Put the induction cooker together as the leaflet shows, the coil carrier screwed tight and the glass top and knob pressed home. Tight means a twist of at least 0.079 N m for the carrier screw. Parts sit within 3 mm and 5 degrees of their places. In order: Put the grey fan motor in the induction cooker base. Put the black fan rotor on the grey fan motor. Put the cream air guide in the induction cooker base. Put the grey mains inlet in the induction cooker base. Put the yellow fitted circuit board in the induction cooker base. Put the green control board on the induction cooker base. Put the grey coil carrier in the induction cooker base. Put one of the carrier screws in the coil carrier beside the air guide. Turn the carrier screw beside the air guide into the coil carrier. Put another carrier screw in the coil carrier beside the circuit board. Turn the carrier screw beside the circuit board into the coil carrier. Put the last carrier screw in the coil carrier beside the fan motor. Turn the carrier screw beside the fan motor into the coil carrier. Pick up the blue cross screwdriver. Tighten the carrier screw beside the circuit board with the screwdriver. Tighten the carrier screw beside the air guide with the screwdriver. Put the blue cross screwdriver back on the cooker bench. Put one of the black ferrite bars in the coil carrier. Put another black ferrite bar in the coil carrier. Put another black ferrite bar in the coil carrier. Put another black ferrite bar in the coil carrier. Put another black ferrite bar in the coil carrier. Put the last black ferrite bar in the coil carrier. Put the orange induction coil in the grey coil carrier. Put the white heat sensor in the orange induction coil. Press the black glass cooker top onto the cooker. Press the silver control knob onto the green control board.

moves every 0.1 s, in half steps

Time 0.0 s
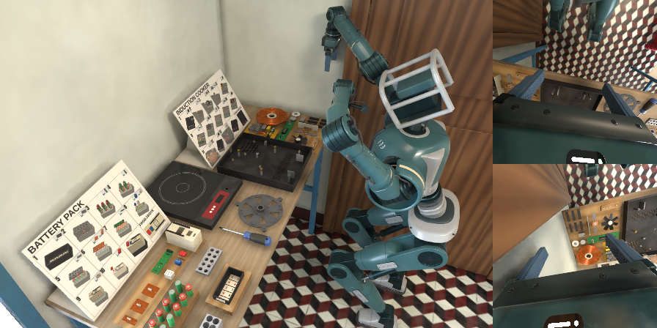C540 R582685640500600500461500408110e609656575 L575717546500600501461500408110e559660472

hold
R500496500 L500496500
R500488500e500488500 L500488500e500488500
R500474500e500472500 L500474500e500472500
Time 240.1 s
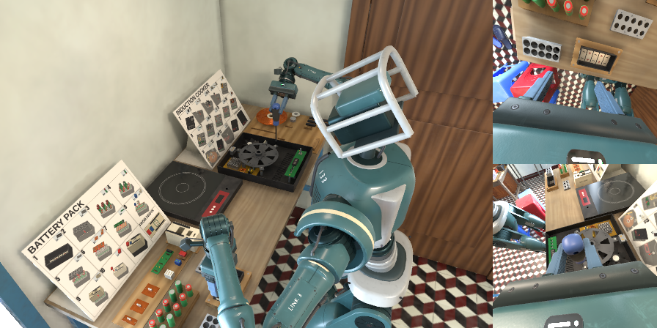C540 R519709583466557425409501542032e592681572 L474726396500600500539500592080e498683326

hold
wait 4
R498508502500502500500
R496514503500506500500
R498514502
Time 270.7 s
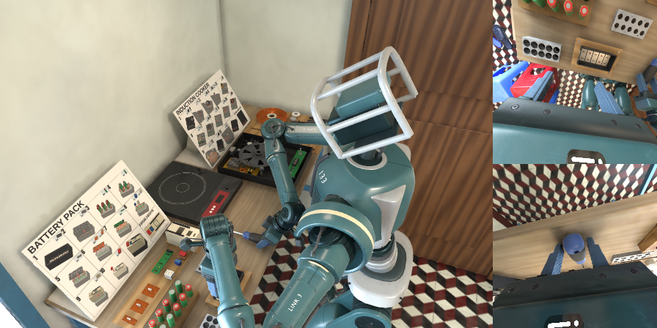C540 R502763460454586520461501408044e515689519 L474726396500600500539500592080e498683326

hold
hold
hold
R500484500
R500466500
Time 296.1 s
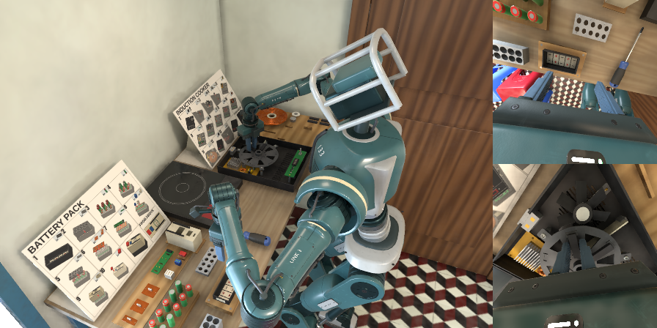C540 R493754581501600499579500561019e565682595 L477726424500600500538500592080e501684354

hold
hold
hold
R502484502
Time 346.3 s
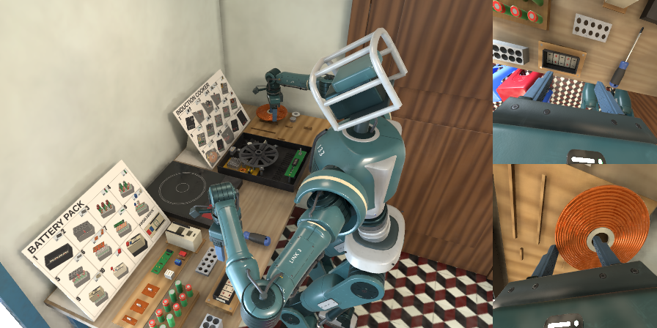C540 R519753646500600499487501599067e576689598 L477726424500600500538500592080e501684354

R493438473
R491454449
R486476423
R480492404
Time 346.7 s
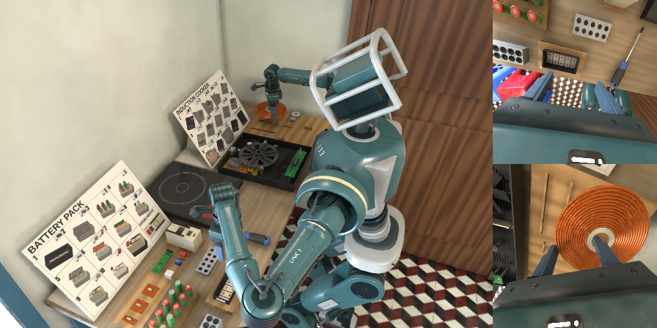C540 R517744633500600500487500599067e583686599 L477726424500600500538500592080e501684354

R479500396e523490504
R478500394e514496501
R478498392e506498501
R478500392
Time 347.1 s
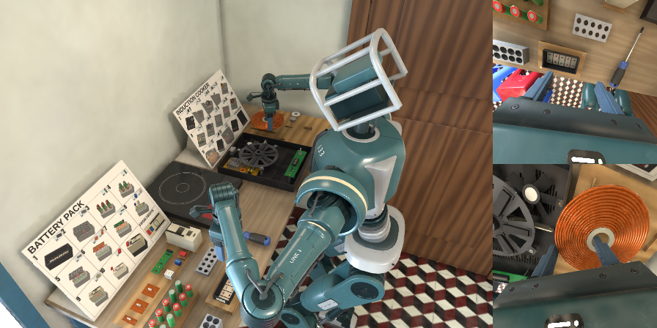C540 R512744610500600500487500599067e587685600 L477726424500600500538500592080e501684354

R476500393
R476500393
R478498392
R478498392
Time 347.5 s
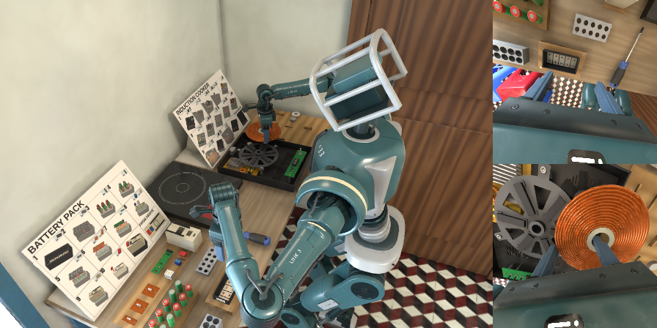C540 R508744587500600500487500599067e583686599 L477726424500600500538500592080e501684354

R478500392
R479500396
R480504406
R483510418
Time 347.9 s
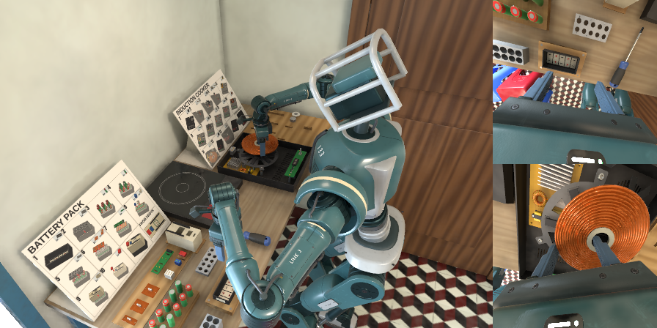C540 R503745565500600500487500599067e573688597 L477726424500600500538500592080e501684354

R490518445
R496522476
R499514492
hold
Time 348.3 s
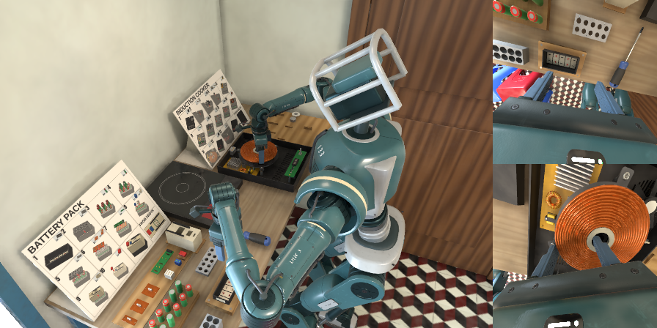C540 R502749559500600500487500599067e568690596 L477726424500600500539500592080e501684354

hold
hold
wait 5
R498504502
R499508504502500500500
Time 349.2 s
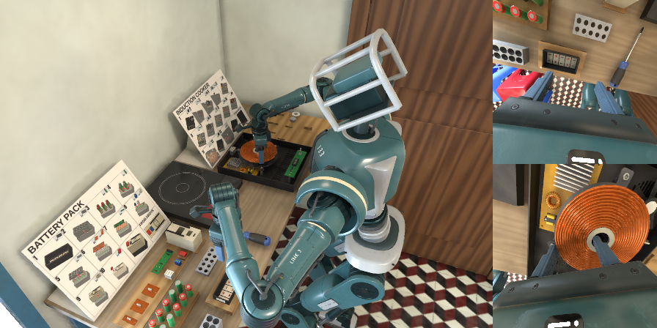C540 R502749560500600500487500599067e568690596 L477726424500600500538500592080e501684354

R500510502
R500506500
R500504500
hold
R500500500
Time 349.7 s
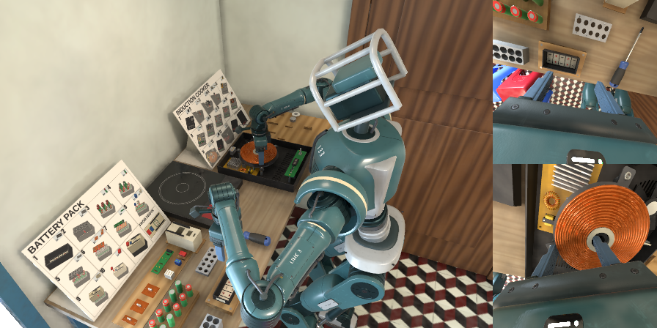C540 R502751560500600500487500599067e568691596 L477726424500600500538500592080e501684354

hold
R500500500500500500514
R500500500500500500506
hold
hold
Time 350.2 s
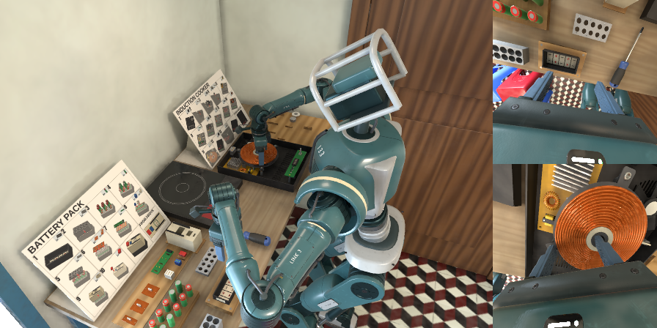C540 R502751560500600500487500599073e568691596 L477726424500600500538500592080e501684354

hold
hold
R503486506500498500500
R506472513500496498460
R517472536500490498460
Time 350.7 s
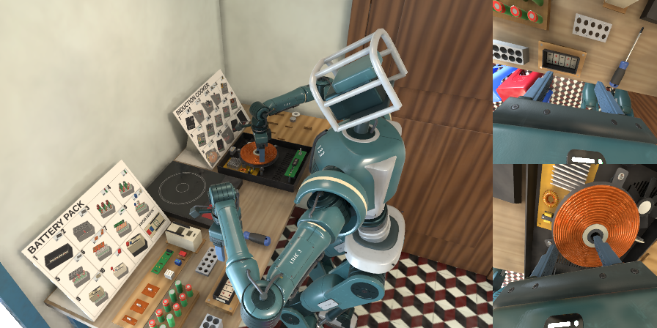C540 R503747562501600500484500599065e569690596 L477726424500600500538500592080e501684354

R527480560500482498460e545478514
R540490582500476498467
R546498593501472496500
R547500599501470496500
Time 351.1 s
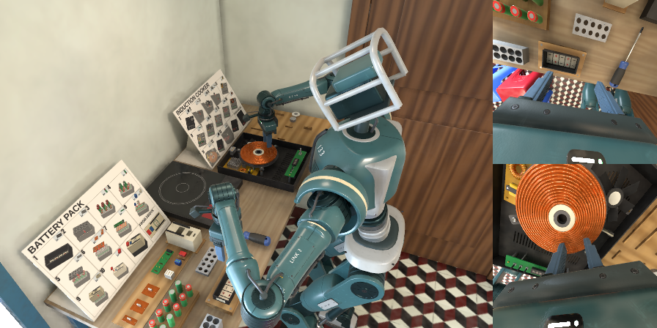C540 R512745580503600501466500594029e581686599 L477726424500600500538500592080e501684354

R547500597501470496500
R547500597501470496500
R547502597503470495500
R547502599504470497500
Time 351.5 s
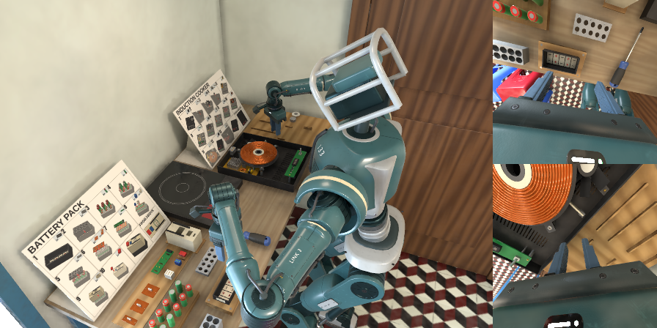C540 R522745602505600503446501584027e593684600 L477726424500600500538500592080e501684354

R547500599504470497500
R545498598504470497500
R545500598504470497500
R545500599504470497500
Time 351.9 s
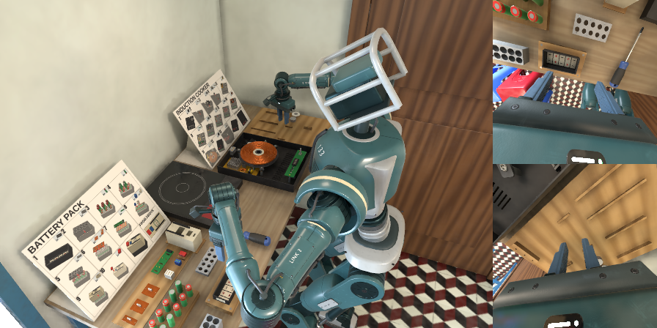C540 R532745624506600506429500570027e600683599 L477726424500600500538500592080e501684354

R545500598504470497500
R545500598504470497500
R545500598504470497500
R545500598504472497500
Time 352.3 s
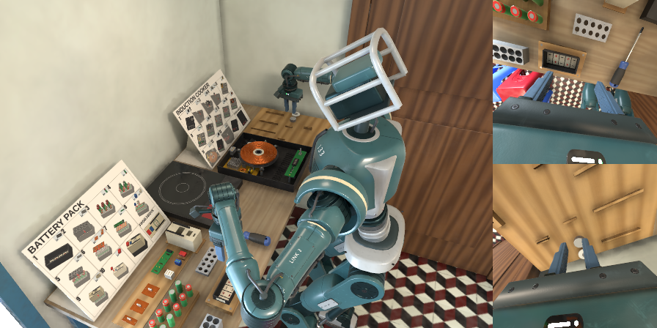C540 R541745645506599509415501553027e601683599 L477726424500600500538500592080e501684354

R542504594504472497500
R535520577504476497500e478500502
R525536556504484499500
R512536532504492499500
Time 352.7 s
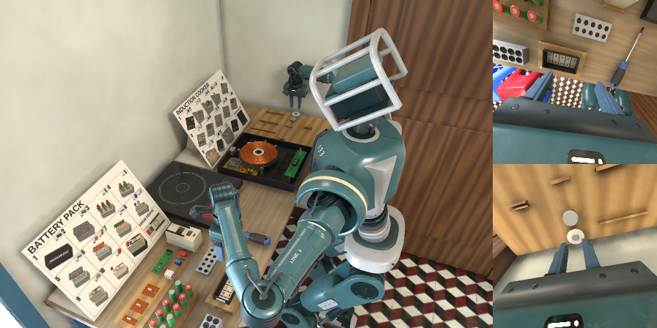C540 R548751660506599511408501539027e597684600 L477726424500600500538500592080e501684354

R505532513502496500500
R499518504
hold
hold
hold
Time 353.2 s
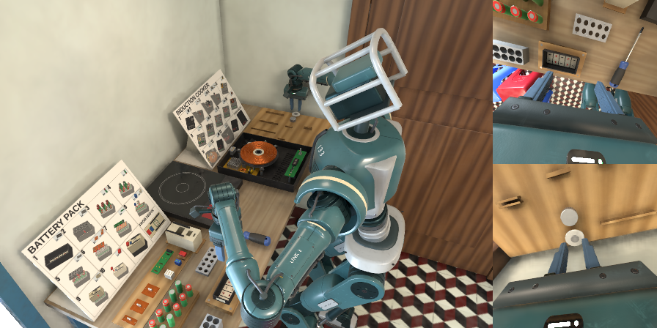C540 R548754661505599512408500538027e595685600 L477726424500600500538500592080e501684354

hold
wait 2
R502516502
R503530504
R501534506
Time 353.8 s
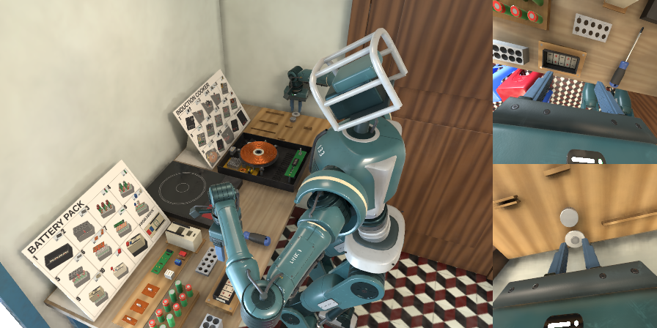C540 R549757662505599512408500539027e594686600 L477726424500600500538500592080e501684354

R501528504
R502516502
hold
hold
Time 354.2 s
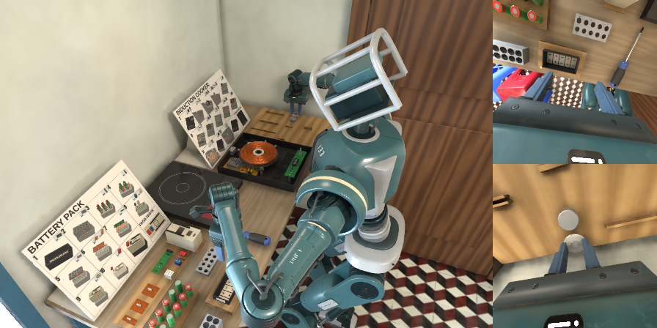C540 R549761662505599512408500538027e593688599 L477726424500600500538500592080e501684354

R500502500500500500472
hold
hold
hold
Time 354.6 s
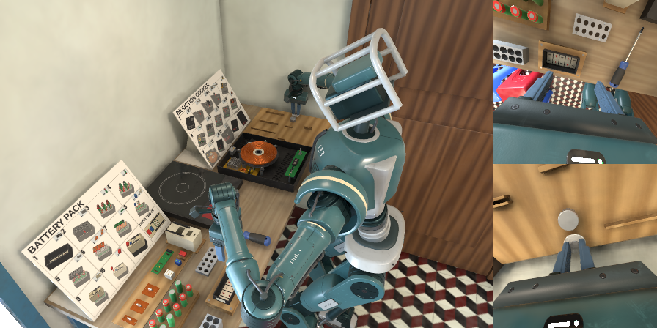C540 R549761662505599512408500538016e593688599 L477726424500600500538500592080e501684354

hold
hold
R500484498
R497464496
R497444492
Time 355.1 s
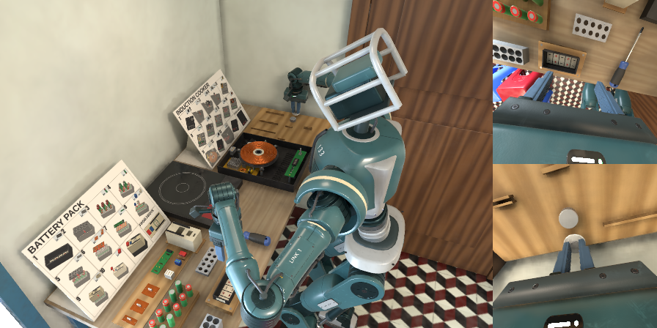C540 R549757662505599512408500538016e594687600 L477726424500600500538500592080e501684354

R494434489
R488434478
R481442461
R468464437498500500500
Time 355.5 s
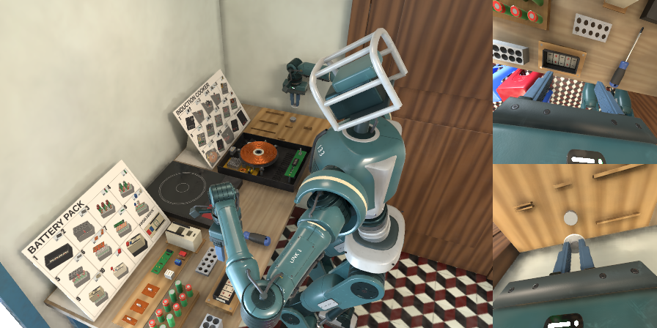C540 R546743657505599512408500538016e599682600 L477726424500600500538500592080e501684354

R456486417494500501500
R450498408494500501500
R445500402494500503500
R447502400494500503500
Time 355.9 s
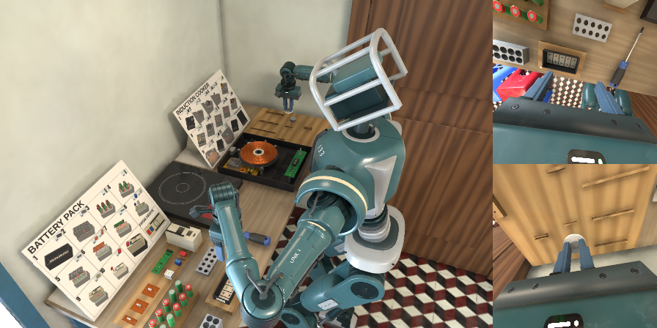C540 R536741637504599510408500538016e602682599 L477726424500600500538500592080e501684354

R447502402494500501500
R445500400494500501500
R445500400494500501500e470498504
R447500400494500501500
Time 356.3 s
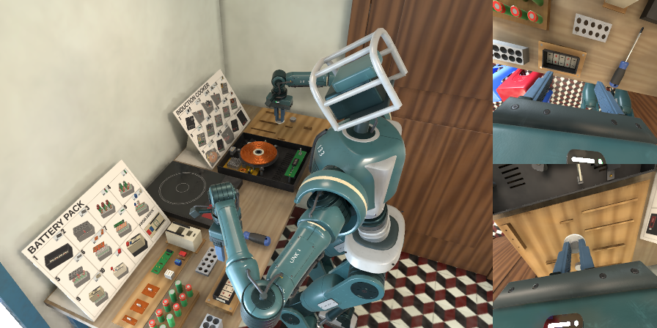C540 R524741615503600506408501538016e597682600 L477726424500600500538500592080e501684354

R445500402494500503500
R447502402
R447500402496500503500
R445500402494500503500
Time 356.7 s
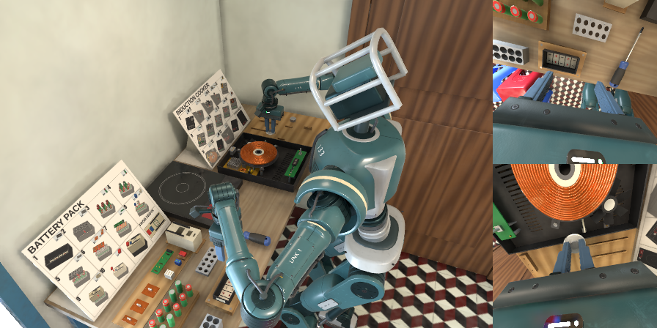C540 R513741594502600504408500538016e587684600 L477726424500600500538500592080e501684354

R447502402494500501500
R453506409496500501500
R457512424496500501500e445502490
R473520452e466506492
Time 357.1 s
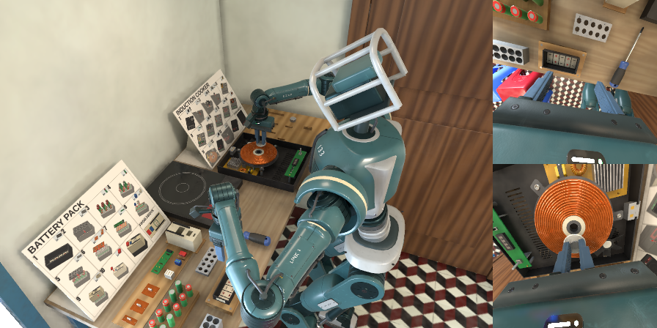C540 R502743574501600501408501538016e573686598 L477726424500600500538500592080e501684354

R488522478498500502500e485512495
R497516492e498508498
R500506498e496500499
hold
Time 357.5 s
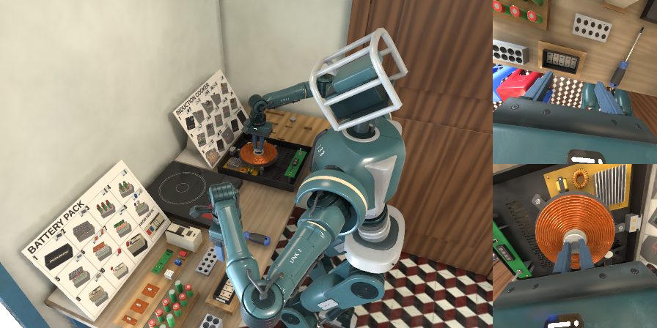C540 R501746571500600500408500539016e571687597 L477726424500600500538500592080e501684354

hold
hold
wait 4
R500506502
R500512502
